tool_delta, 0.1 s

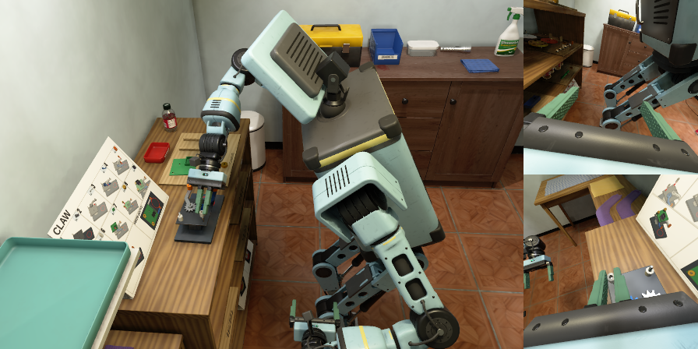R -220 873 903, -18 63 -75, -97 0 22, 12. L 111 1086 701, 11 27 96, 99 -1 -11, 110. Base. Camera 1839, -3 63 77, 100 4 0

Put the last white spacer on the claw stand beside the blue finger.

R490500508500500500488 L500500500
